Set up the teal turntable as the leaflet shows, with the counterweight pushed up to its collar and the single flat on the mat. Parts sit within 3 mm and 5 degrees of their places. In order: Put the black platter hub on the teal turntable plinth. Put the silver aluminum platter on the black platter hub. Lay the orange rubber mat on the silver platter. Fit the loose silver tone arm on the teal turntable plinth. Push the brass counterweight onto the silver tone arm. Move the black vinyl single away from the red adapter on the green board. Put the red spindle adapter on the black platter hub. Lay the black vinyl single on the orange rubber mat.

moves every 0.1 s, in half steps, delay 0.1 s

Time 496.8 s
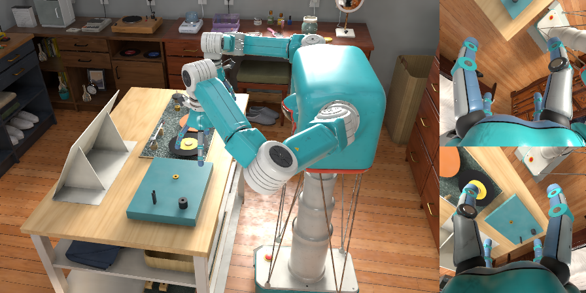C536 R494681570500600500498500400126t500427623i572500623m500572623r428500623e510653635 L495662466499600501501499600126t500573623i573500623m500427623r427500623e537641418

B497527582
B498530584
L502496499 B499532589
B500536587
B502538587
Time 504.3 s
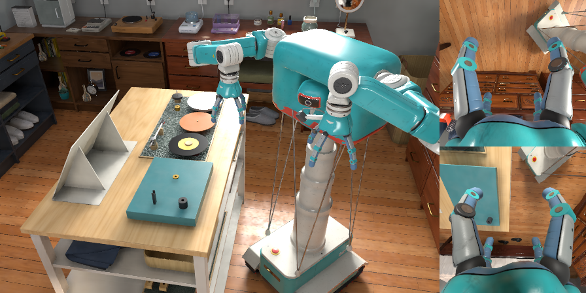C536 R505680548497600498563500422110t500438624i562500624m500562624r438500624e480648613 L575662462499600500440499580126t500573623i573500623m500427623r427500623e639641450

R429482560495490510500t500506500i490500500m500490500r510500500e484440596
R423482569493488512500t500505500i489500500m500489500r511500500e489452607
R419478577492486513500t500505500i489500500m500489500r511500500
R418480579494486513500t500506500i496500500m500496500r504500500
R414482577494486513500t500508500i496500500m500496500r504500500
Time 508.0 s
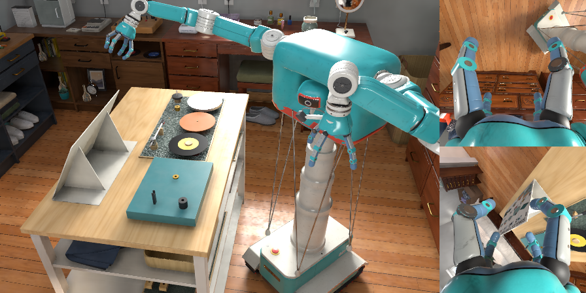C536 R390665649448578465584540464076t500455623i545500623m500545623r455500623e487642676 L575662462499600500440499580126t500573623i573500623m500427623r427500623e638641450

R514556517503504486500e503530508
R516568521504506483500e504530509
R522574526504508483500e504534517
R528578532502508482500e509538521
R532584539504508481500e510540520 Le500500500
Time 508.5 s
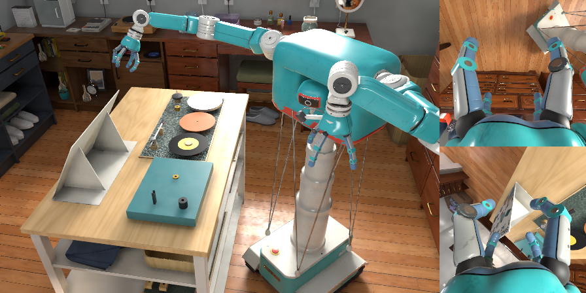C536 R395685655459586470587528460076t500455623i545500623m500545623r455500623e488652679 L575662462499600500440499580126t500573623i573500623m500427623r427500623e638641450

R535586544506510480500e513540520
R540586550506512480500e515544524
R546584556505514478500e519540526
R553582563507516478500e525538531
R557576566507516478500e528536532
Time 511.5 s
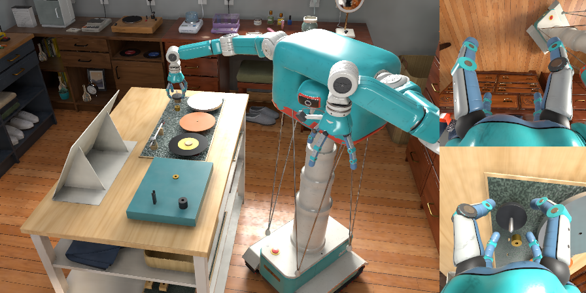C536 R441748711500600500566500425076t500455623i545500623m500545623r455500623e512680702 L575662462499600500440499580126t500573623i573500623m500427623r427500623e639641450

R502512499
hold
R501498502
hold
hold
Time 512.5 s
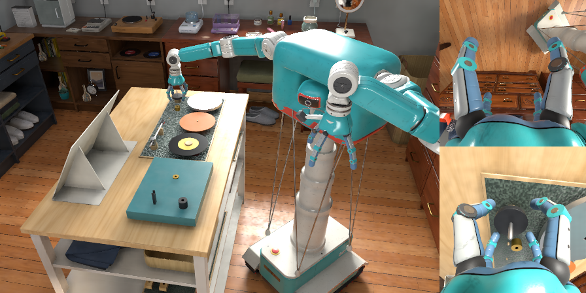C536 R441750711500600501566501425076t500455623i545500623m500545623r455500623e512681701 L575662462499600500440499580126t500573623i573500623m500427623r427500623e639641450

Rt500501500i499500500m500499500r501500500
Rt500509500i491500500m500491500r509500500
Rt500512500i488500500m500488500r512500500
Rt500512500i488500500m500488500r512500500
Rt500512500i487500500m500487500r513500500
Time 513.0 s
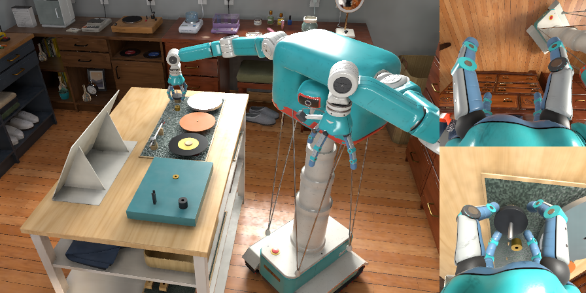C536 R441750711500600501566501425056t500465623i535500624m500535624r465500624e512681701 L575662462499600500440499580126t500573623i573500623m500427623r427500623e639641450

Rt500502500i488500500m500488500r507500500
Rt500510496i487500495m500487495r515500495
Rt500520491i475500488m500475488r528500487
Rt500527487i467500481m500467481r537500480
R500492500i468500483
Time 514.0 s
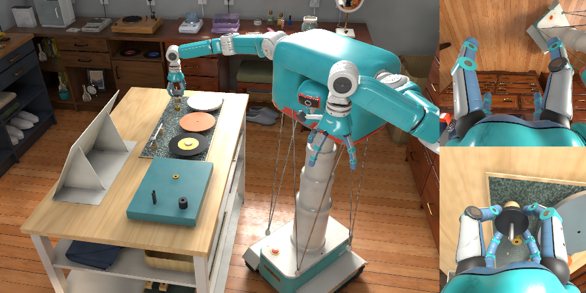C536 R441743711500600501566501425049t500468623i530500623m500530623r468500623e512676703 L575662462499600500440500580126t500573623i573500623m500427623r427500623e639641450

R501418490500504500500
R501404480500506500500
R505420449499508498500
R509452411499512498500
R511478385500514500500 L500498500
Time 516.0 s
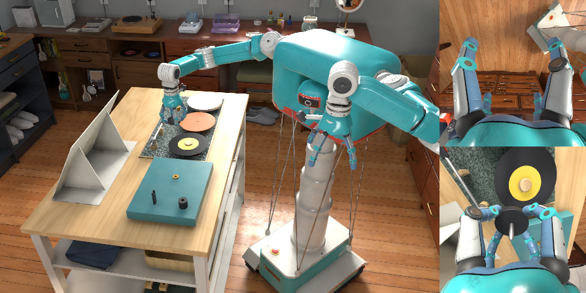C536 R451720595501600500528500404049t500468623i530500623m500530623r468500623e483678660 L575662462499600500440500580126t500573623i573500623m500427623r427500623e639641450

R511488374498512501500i469498484m499468483r535499482
R512492375498512501500i469498484m498468483r535498482
R513494377500512500500i469498484m498468483r535498482
R512492378500512500500i469498484m498468483r535498482
R511498385498512501500i469498484m498468483r535498482
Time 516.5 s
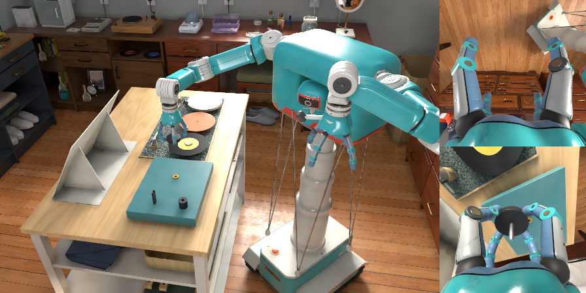C536 R454719561501600501517500401049t500468623i530500623m500530623r468500623e481678627 L575662462499600500440500580126t500573623i573500623m500427623r427500623e639641450

R513508399499512503500i469498484m498468483r535498482
R510524427498510501500i469498484m498468483r535498482
R507542460498506501500i469498484m498468483r535498482
R503544486498504501500i469498484m498468483r535498482
R503534498i469498484m498468483r535498482
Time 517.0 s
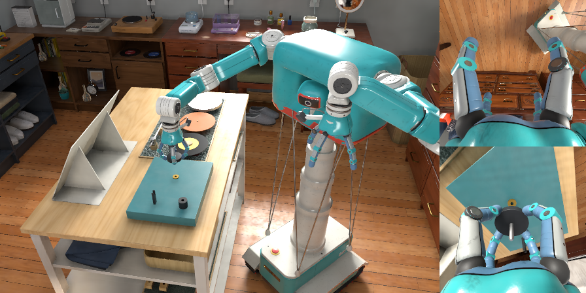C536 R456728544500600500508500400049t500468623i530500623m500530623r468500623e486679610 L575662462499600500440500580126t500573623i573500623m500427623r427500623e638641450

R502518499i469498484m498468483r535498482
R503506501i469498484m498468483r535498482
Ri469498484m498468483r535498482
Ri469498484m498468483r535498482
Ri469498484m498468483r535498482
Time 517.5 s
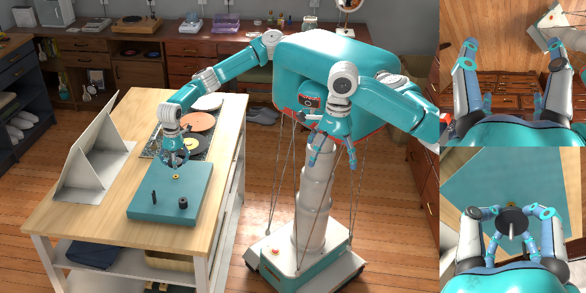C536 R456730544500600500509500400049t500468623i530500623m500530623r468500623e486680610 L575662462499600500440499580126t500573623i573500623m500427623r427500623e638641450

R501498502i469498484m498468483r535498482
R501504502i469498484m498468483r535498482
R501506502i469498484m498468483r535498481
R501506502i469498484m498468483r535498481
R501504502i469497484m498468483r535498481
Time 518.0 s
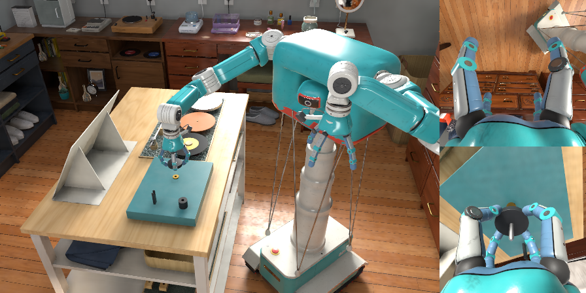C536 R456732544500600500509500400049t500468623i530500623m500530623r468500623e486681610 L575662462499600500440499580126t500573623i573500623m500427623r427500623e638641450

R501506502i469497484m498468483r535497481
R501506502501500502500i469497484m498468483r535497481
R501506502i469497484m498468483r535497481
R501506502i469497484m498468483r535497481
R499506503i469497484m498468483r535497481
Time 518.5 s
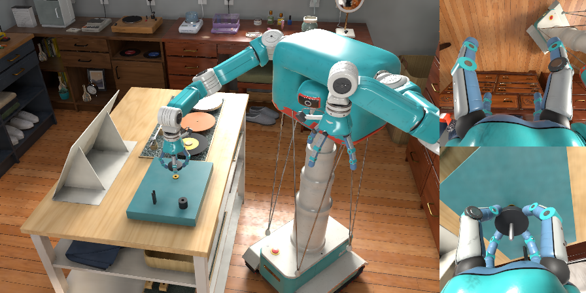C536 R456735544500600500508500400049t500468623i530500623m500530623r468500623e487682610 L575662462499600500440499580126t500573623i573500623m500427623r427500623e638641450

R499506503i469497484m498468483r535497481
R501506502i469497484m497468483r535497481
R503508501i469497484m497468483r535497481
R501508502i469497484m497468483r535497481
R501506502i469497484m497468483r535497481
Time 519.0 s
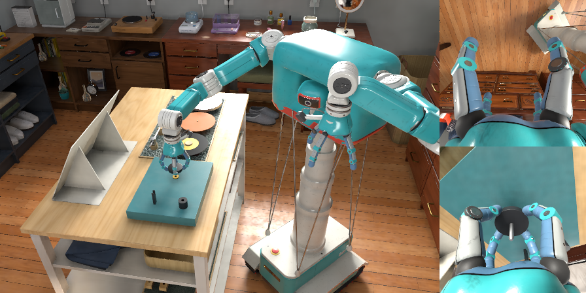C536 R456738544499600500508500400049t500468623i530500623m500530623r468500623e488684610 L575662462499600500440499580126t500573623i573500623m500427623r427500623e638641450

R501504502i469497485m497468484r535497482
R501504502i469497485m497468484r535497482
R503504501i469497484m497468483r535497481
R503502501i469497484m497469483r535497481
R501502502i469497484m497469483r535497481
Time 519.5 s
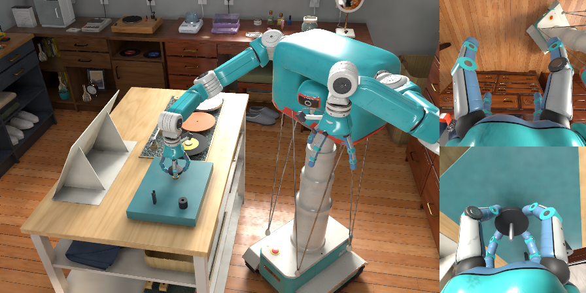C536 R456740544499600500509500400049t500468623i530500623m500530623r468500623e488685610 L575662462499600500440499580126t500573623i573500623m500427623r427500623e638641450

R502504503i469497485m497469484r535497482
R501508502i469497485m497469485r535497482
R500498500i469497485m497469485r535497482
R501496502i469497485m497469485r535497482
Ri469497485m497469485r535497482
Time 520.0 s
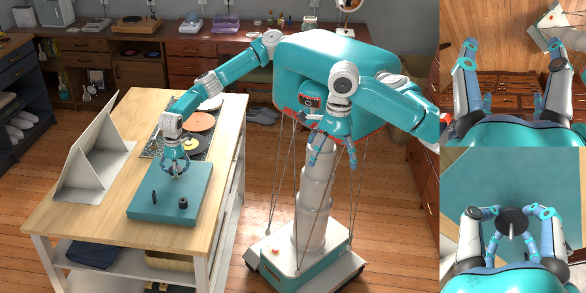C536 R456741544499600500509500400049t500468623i530500623m500530622r468500623e488685609 L575662462499600500440499580126t500573623i573500623m500427623r427500623e638641450

Ri469497485m497469485r535497482
Ri469497485m497469485r535497482
Ri469497485m497469485r535497482
Ri469497485m497469485r535497482
R503496501i469497485m497469485r535497482
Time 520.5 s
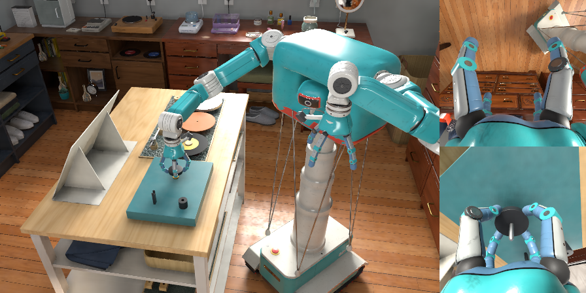C536 R456740544499600500508500400049t500468623i530500623m500530622r468500623e488685610 L575662462499600500440499580126t500573623i573500623m500427623r427500623e638641450

R502492499i469497485m497469485r535497482
R503490498i470497485m497469485r535497482
R504488495501500502500i470497485m497469485r535497482
Ri470497485m497469485r535497482
Ri470497485m497469485r535497482
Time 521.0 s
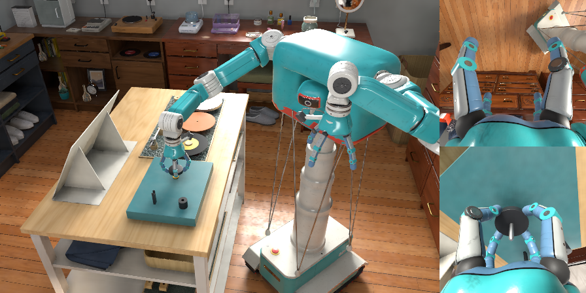C536 R457739543499600501508501400049t500468623i530500623m500530622r468500623e488684609 L575662462499600500440499580126t500573623i573500623m500427623r427500623e638641450

R501500502i470497485m497469485r535497481
R501502502i470497485m497469485r535497481
R501504502i470497485m497469485r535497481
R501502502i470497485m497469485r535497481
R501504502i470496485m497469485r535497481
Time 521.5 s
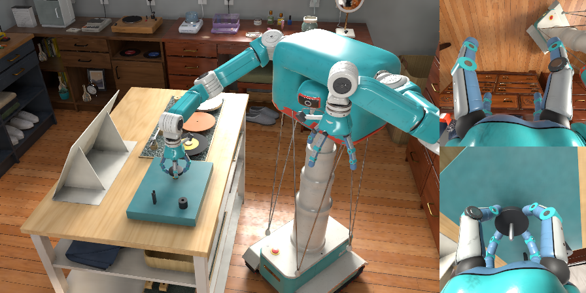C536 R456741544499600501508501400049t500468623i530500623m500530622r468500623e488684609 L575662462499600500440499580126t500573623i573500623m500427623r427500623e638641450

R501510502i470496485m497469485r535497481
R501496502i470496485m497469485r535497482
R501496502i470496485m497470485r535497482
Ri470496485m497469485r535497482
Ri470496485m497470485r535497482
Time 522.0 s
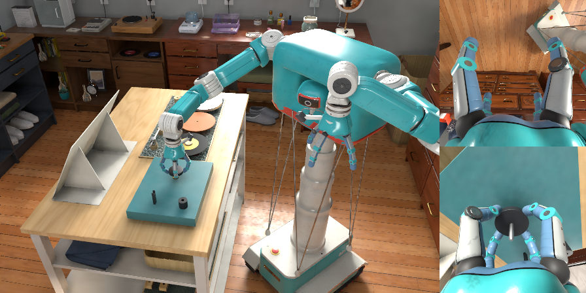C536 R456741544499600501508501400049t500468623i530500622m500530622r468500623e488684609 L575662462499600500440499580126t500573623i573500623m500427623r427500623e638641450

Ri470496485m497470485r535497482
Ri470496485m497470485r535497482
Ri470496485m497470485r535496482
R501494502i470496485m497470485r535496482
R501492502499500498500i470496485m497470485r535496482
Ri470496485m497470485r535496482
Ri470496485m497470485r535496482
R501498502i470496485m497470485r535496482
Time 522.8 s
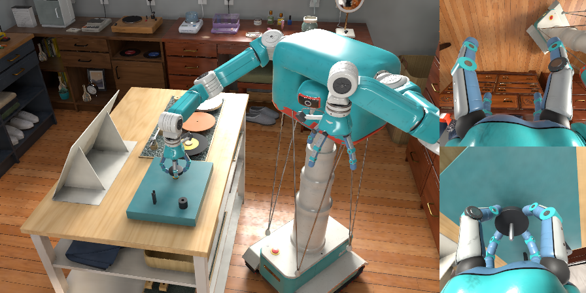C536 R456740544500600501508501400049t500468623i530500623m500530622r468500623e488684609 L575662462499600500440499580126t500573623i573500623m500427623r427500623e638641450

R501500502i470496485m497470485r535496482
R501502502i470496485m497470485r535496482
R501504502i470496485m497470485r535496481
R501508502i470496485m497470485r535496481
R500498500i470496485m497470486r535496482
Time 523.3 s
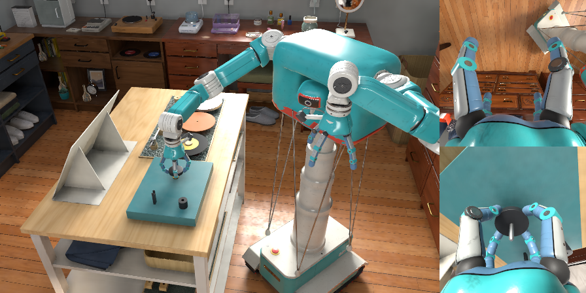C536 R456741544499600500508500400049t500468623i530500622m500530622r468500622e489685609 L575662462499600500440499580126t500573623i573500623m500427623r427500623e638641450

R501496502i470496485m497470486r535496482
Ri470496485m496470486r535496482
Ri470496485m496470486r535496482
Ri470496485m496470486r535496482
Ri470496485m496470486r535496482
Ri470496485m496470486r535496482
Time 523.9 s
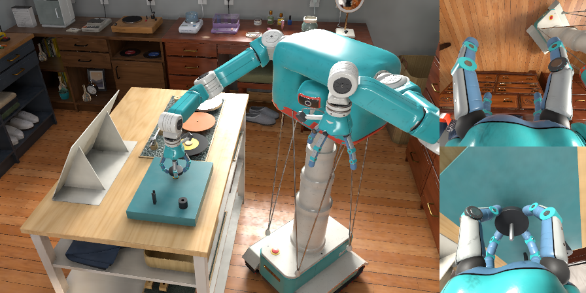C536 R457741544500600501508501400049t500468623i530500622m500530622r468500622e488685609 L575662462499600500440499580126t500573623i573500623m500427623r427500623e638641450

R503496501i470496485m496470486r535496482
Ri470496485m496470486r535496482
Ri470496485m496470486r535496482
R500496504i470496486m496470486r535496482
Ri470496486m496470486r535496482
R502498503i470496486m496470486r535496482
R504498500i470496485m496470486r535496482
R504498500i470496485m496470486r535496482
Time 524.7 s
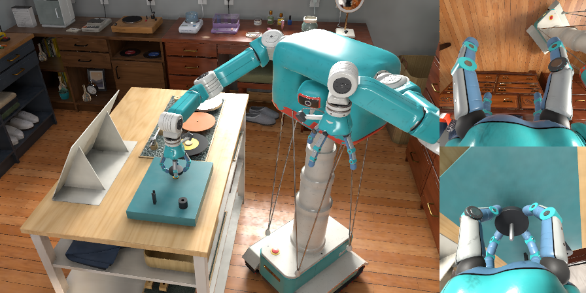C536 R457741544500600500508501400049t500468623i530500623m500530622r468500622e488685610 L575662462499600500440499580126t500573623i573500623m500427623r427500623e638641450

R504498500i470496485m496470486r535496482
R503498498i470496485m496470486r535496482
R503498498i470496485m496470486r535496482
R502498496i470496486m496470486r535496482
Ri470496486m496470486r535496482
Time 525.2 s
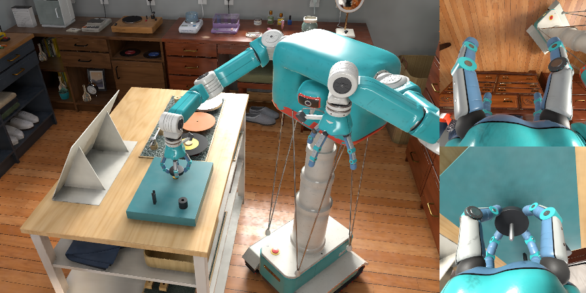C536 R457741544500600501508501400049t500468623i530500623m500530622r468500622e489685609 L575662462499600500440499580126t500573623i573500623m500427623r427500623e638641450

R499498498i470496486m496470486r535496482
Ri470496486m496470486r535496482
R497498499i470496486m496470486r535496482
Ri470496486m496470486r535496482
R497498502i470496486m496471486r535496482
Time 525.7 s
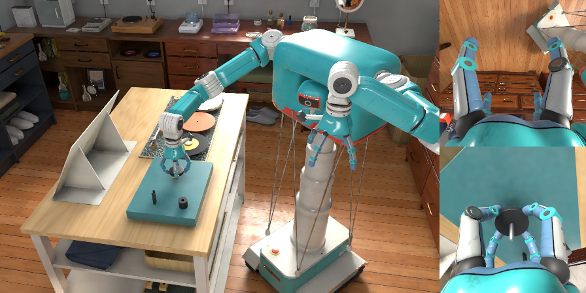C536 R457741543500600501508501400049t500468623i530500623m500530622r468500622e489684608 L575662462499600500440499580126t500573623i573500623m500427623r427500623e638641450

Ri470496486m496471486r535496482
R498498504i470496486m496471486r535496482
R499496506t500525489i470495486m496471486r535496482
Ri470495486m496470486r535496482
R502498503i470495486m496471486r535496482
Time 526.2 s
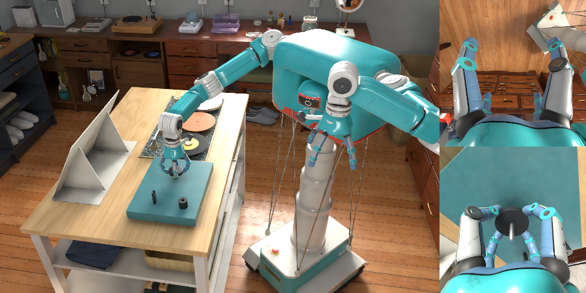C536 R456741544500600500508501400049t500468623i530500623m500530622r468500622e488685609 L575662462499600500440499580126t500573623i573500623m500427623r427500623e638641450

R504498500i470495486m496471486r535496482
Ri471495486m496471486r535496482
Ri471495485m496471486r535496482
Ri471495486m496471487r535496482
Ri471495486m496471487r535496482
Ri471495486m496471487r535496482
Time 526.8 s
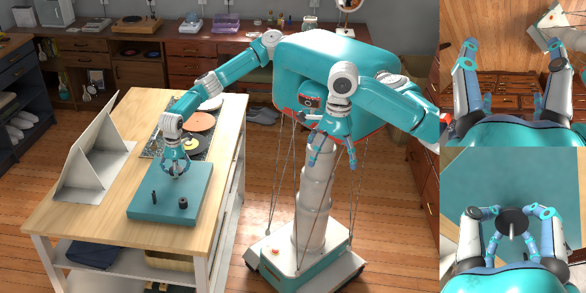C536 R457741544499600501508501400049t500468623i530500623m500530622r468500622e488685609 L575662462499600500440499580126t500573623i573500623m500427623r427500623e638641450

Ri471495486m496471487r535496482
Ri471495486m496471487r535496482
Ri471495486m496471487r535496482
R501498502i471495486m496471487r535496482
R499498503i471495486m496471487r535496482
R498498504i471495486m496471487r535496482
R499498506i471495486m496471487r535496482
R500498504i471495486m496471487r535496482
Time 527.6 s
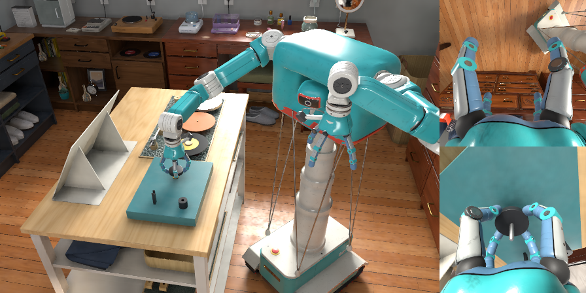C536 R456741544500600500509500400049t500468623i530500623m500530622r468500622e488685609 L575662462499600500440499580126t500573623i573500623m500427623r427500623e638641450

R504498502i471495486m496471487r535495482
R504498500i471495486m496471487r535495482
Ri471495486m496471487r535495482
R503498498i471495486m496471487r535495482
R503498498i471495486m496471487r535495482
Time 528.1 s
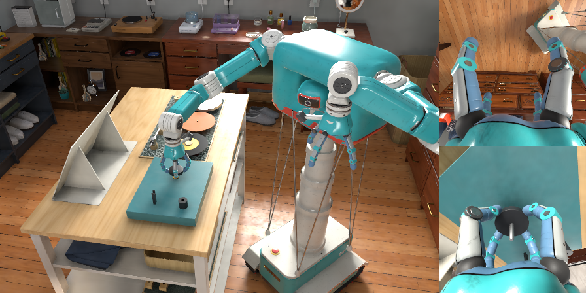C536 R457741544500600501508501400049t500468623i530500623m500530622r468500622e488685609 L575662462499600500440499580126t500573623i573500623m500427623r427500623e638641450

R502496496i471495486m496471487r535495482
Ri471495486m496471487r535495482
R501498497i471495486m496471487r535495482
R499498498i471495486m496471487r535495482
Ri471495486m496471487r535495482
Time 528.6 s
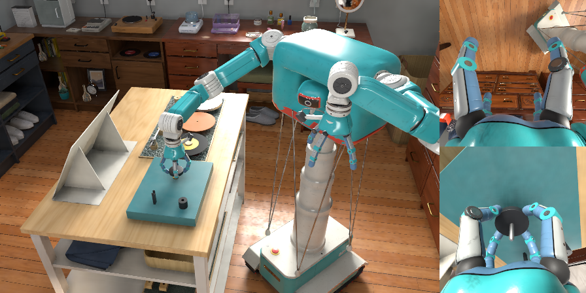C536 R456741543500600501508501400049t500468623i530500623m500530622r468500622e489684608 L575662462499600500440499580126t500573623i573500623m500427623r427500623e638641450

R497498499i471495486m496471487r535495482
Ri471495486m496471487r535495482
R499498503i471495486m496471487r535495482
R499498506i471495486m496471487r535495482
Rt500526488i471495486m496471487r535495482
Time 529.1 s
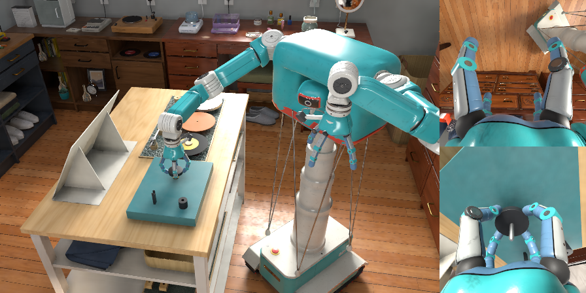C536 R456741543500600500508500400049t500468623i530500623m500530622r468500622e489684608 L575662462499600500440499580126t500573623i573500623m500427623r427500623e638641450

R500498504i471495486m496471487r535495482
Rt500525489i471495486m496471487r535495482
R506496501i471495486m496471487r535495482
Ri471495486m496471487r535495482
R504498500i471495486m495471487r535495482
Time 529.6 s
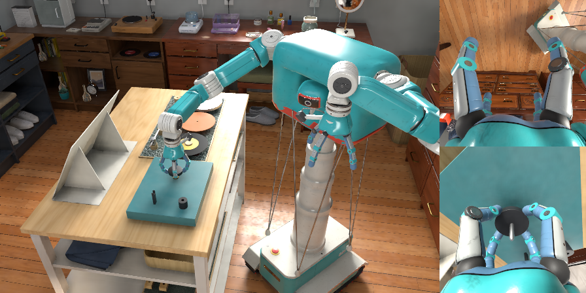C536 R456741544499600500508501400049t500468623i530500623m500530622r468500622e488685609 L575662462499600500440500580126t500573623i573500623m500427623r427500623e638641450

Ri471495486m495471487r535495482
Ri471495486m495471487r535495482
Ri471495486m495471487r535495482
Ri471495486m495471487r535495482
Ri471495486m495471487r535495482
R504498500499500498500i471495486m495471487r535495482
R503496498i471495486m495471487r535495482
R502496499499500498500i471495486m495471487r535495482
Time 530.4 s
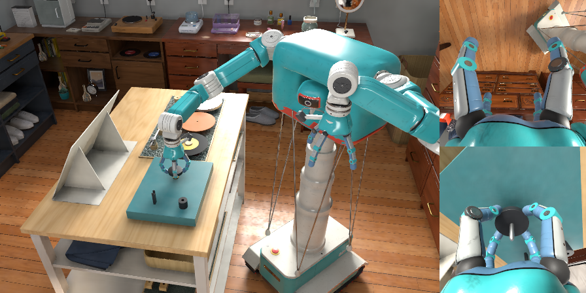C536 R456741544500600500508500400049t500468623i530500623m500530622r468500622e489685609 L575662462499600500440499580126t500573623i573500623m500427623r427500623e638641450

R501498502i471495486m495471487r535495482
R502498503i471495486m495471487r535495482
R504498502i471495486m495471487r535495482
Ri471495486m495471487r535495482
R506500501i471495486m495471487r535495482
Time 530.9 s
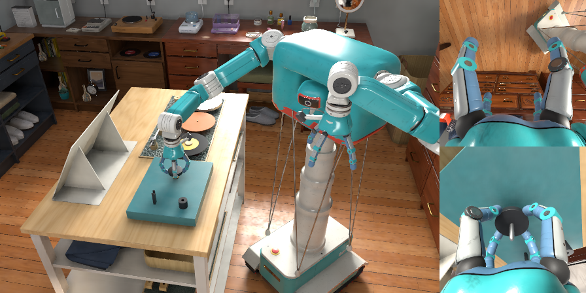C536 R456741544500600500508500400049t500468623i530500623m500530622r468500622e488685609 L575662462499600500440499580126t500573623i573500623m500427623r427500623e638641450

R507498500i471495486m495471487r535495482
Ri471495486m495471487r535495482
R506500498i471495486m495471487r535495482
R505500497i471495486m495471487r535495482
Ri471495486m495471487r535495482
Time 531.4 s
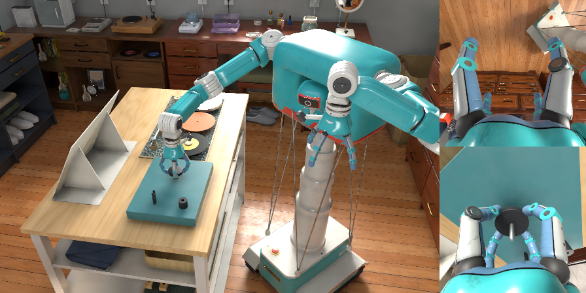C536 R456741544500600500508500400049t500468623i530500623m500530622r468500622e489685609 L575662462499600500440500580126t500573623i573500623m500427623r427500623e638641450

R504498495i471495486m495471487r535495482
Ri471495486m495471487r535495482
R502498496i471495486m495472487r535495482
Ri471495486m495472487r535495482
R501498497i471495486m495472487r535495482
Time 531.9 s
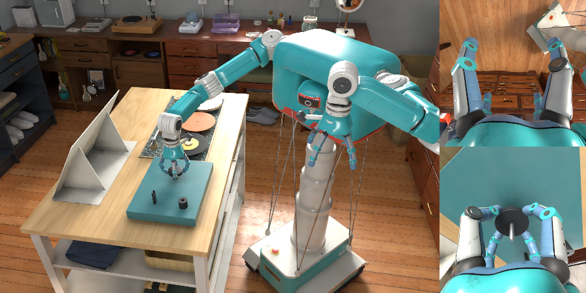C536 R456741543500600500508500400049t500468623i530500623m500530622r468500622e489684608 L575662462499600500440500580126t500573623i573500623m500427623r427500623e638641450

Ri471495486m495472487r535495482
R500498500i471495486m495472487r535495481
Ri471495486m495472487r535495481
R501496502i471495486m495472487r535495482
R503496501i471495486m495472487r535495482
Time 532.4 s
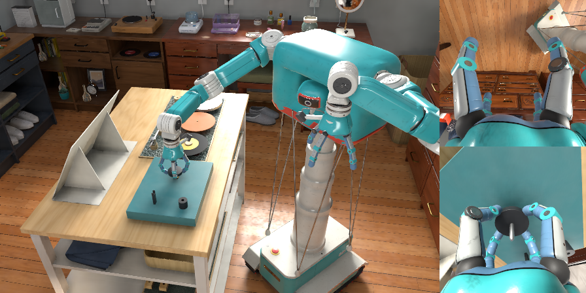C536 R455741544500600500508500400049t500468623i530500623m500530622r468500622e489684608 L575662462499600500440499580126t500573623i573500623m500427623r427500623e638641450

R504496500i471495486m495472487r535495482
R504498500i471495486m495472487r535495482
R504498500i471495486m495472487r535495482
Ri472495486m495472487r535495482
Ri472494486m495472487r535495482
Ri472494486m495472487r535495482
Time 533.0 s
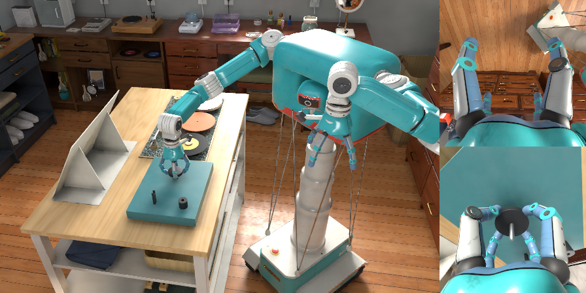C536 R456741544500600500508500400049t500468623i530500623m500530622r468500622e489685608 L575662462499600500440500580126t500573623i573500623m500427623r427500623e638641450

Ri472494486m495472487r535495482
Ri472494486m495472487r535495482
R504496500499500498500i472494486m495472487r535495482
R507498500i472494486m495472487r535495482
R507500500i472494486m495472487r535495482
R507506500i472494486m495472487r535495482
R507510500i472494486m495472487r535495482
R507510500i472494487m495472487r535495482
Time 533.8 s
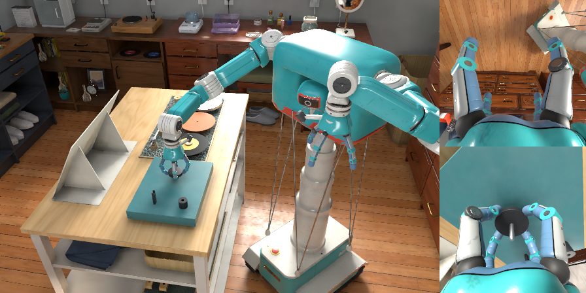C536 R456743544500600500508500400049t500468623i530500623m500530622r468500622e489685609 L575662462499600500440500580126t500573623i573500623m500427623r427500623e638641450

R507510500i472494487m495472487r535495482
R507510500i472494486m495472487r535495482
R507510500i472494486m495472487r535495482
R508508502i472494487m495472487r535495482
R508504502i472494487m495472487r535495482
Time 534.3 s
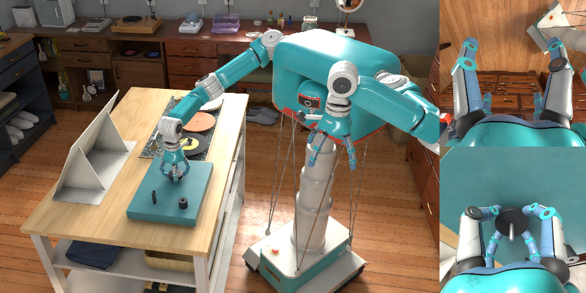C536 R456746544500600500508500400049t500468623i530500622m500530622r468500622e490686608 L575662462499600500440500580126t500573623i573500623m500427623r427500623e638641450

R508502502i472494487m495472487r535495482
R508502502i472494486m494472487r535495482
Ri472494486m494472487r535495482
Ri472494486m494472487r535495482
Ri472494487m494472487r535495482
R503496501500500500500i473494487m494472487r535495482
Ri473494487m494472487r535495482
Ri472494487m494472487r536495481
Ri472494487m494472487r536495481
Ri472494487m494472487r535495481
R501496502i472494487m494472487r535495482
Ri472494487m494472487r535495482
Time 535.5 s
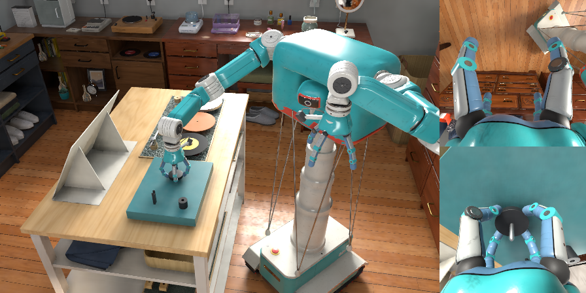C536 R456746544500600499508499400049t500468622i530500623m500531623r468500622e490686608 L575662462499600500440499580126t500573623i573500623m500427623r427500623e638641450

Rt500526488i472494487m494472487r536495481
Ri472494487m494472487r536495481
Rt500516494i482497494m497482494r523498491
Rt500503499i497499499m499497499r504499499
Rt500499500i501500500m500501500r499500500
Rt500498500i502500500m500502500r498500500
Rt500497500i503500500m500503500r497500500
Rt500495500i507500500m500506500r495500500
Rt500494500m500506500r495500500
Rt500497500i505500500r497500500
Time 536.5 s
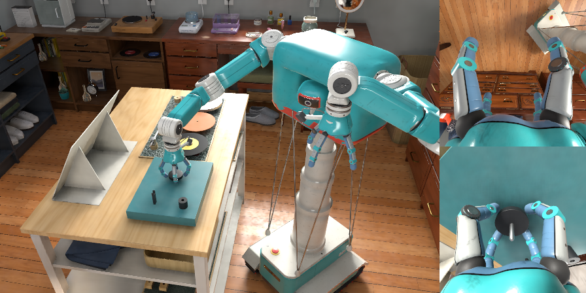C536 R456746544500600500508500400064t500461623i538500623m500538623r461500623e490686608 L575662462499600500440499580126t500573623i573500623m500427623r427500623e638641450

hold
hold
R503492501
R506482501
R506478501499500498500
hold
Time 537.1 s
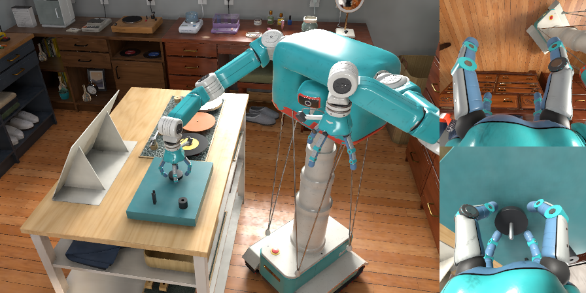C536 R456744544500600499508499400065t500461623i539500623m500539623r461500623e489686609 L575662462499600500440499580126t500573623i573500623m500427623r427500623e638641450

R501492502
hold
hold
R503476501501504502500t500506500i494500500m500494500r506500500
R504452500499510503500t500511500i488500500m500488500r512500500
